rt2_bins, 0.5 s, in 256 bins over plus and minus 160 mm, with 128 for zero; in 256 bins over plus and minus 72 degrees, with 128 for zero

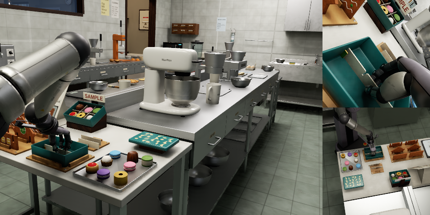R 547 -138 23, 5 -1 -100, 93 -37 6, 9, tips 13 29 104, 18 51 106, 3 50 105, -11 48 102. Base. Camera -407 -485 441, 97 -2 -25, -1 -100 4

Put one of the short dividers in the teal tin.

0 128 128 128 128 128 128 185 128 129 128 128 128 128 128 128 128 128 131 128 128 128 128
